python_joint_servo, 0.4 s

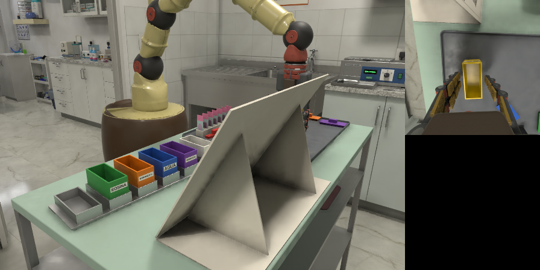R joints 23 25 24 75 1 57 82, 644 -254 937, 1 1 -100, -97 26 0, 64. Torso joints 156. Base. Camera 654 -1190 1226, -28 90 -32, 95 30 0
arm.servo_j([0.397, 0.428, 0.415, 1.302, 0.010, 0.987, 1.427])
arm.gripper.move(0.064)
torso.move(0.156)
base.move(0.000, 0.000, 0.000)

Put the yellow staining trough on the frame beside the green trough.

arm.servo_j([0.397, 0.428, 0.417, 1.304, 0.010, 0.984, 1.426])
arm.gripper.move(0.037)
